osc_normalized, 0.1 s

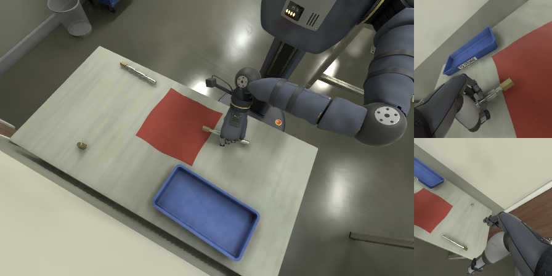R 401 -437 1207, 0 0 -100, 100 0 0, 96, tips 15 -12 123, 21 106 124, 4 106 125, -13 107 122, -28 104 102. L 492 -12 888, 0 0 -100, -95 -30 0, 0, tips 18 -34 107, 19 -53 108, 7 -45 62, -10 -43 56, -22 -41 51. Camera 756 48 1536, -33 -16 -93, -54 84 5

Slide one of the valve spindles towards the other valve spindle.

[0.000, 0.000, 0.000, 0.000, 0.000, 0.000, -1.00, 0.000, 0.000, 0.000, 0.000, 0.000, 0.000, 0.000, 0.000, 0.000, 0.000, 0.000, 0.000, 0.000, 0.000, 0.000, -0.007, -0.069, 0.004, -0.001, 0.001, -0.023, 1.00, 0.000, 0.000, 0.000, 0.000, 0.000, 0.000, 0.000, 0.000, 0.000, 0.000, 0.000, 0.000, 0.000, 0.000, 0.000]
